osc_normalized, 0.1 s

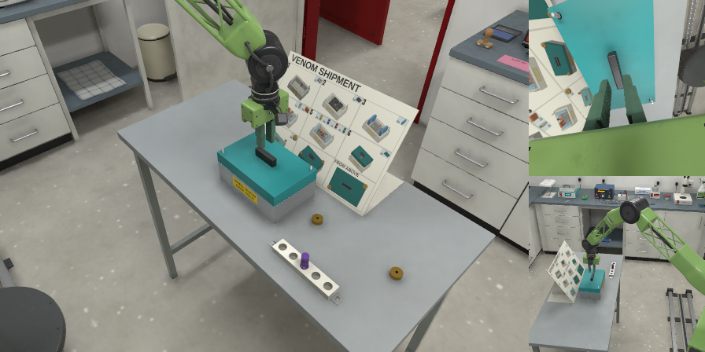R 975 -117 158, 0 0 -100, -92 -40 0, 21. Base. Camera 721 -900 818, 22 70 -68, 95 -31 -1

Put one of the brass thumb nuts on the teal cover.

[-0.001, 0.000, 0.008, 0.000, 0.000, 0.000, 0.60, 0.000, 0.000, 0.000]
